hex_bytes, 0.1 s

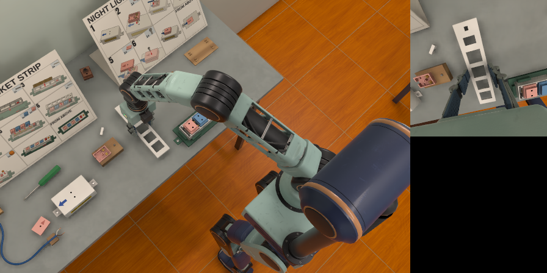R -131 1420 591, 0 100 0, 75 0 66, 53. Base. Camera 1467, 5 93 37, 100 -6 0

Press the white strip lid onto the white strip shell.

7FC80C75A7F480581CACA800800800
